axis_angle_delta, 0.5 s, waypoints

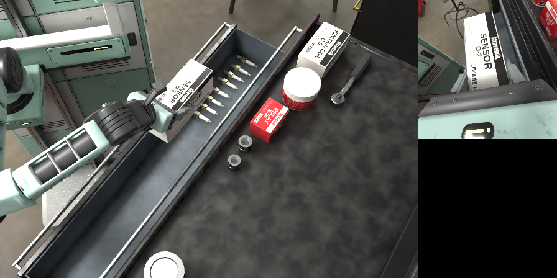R 397 318 342, -54 55 -64, 71 70 0, 69. Camera 1034 302 1324, -47 8 -88, 18 98 -1

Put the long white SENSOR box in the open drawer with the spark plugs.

position: -0.2 -0.1 -20.8; rotation: -0.05 0.10 0.99 0.6; gripper: 6.5
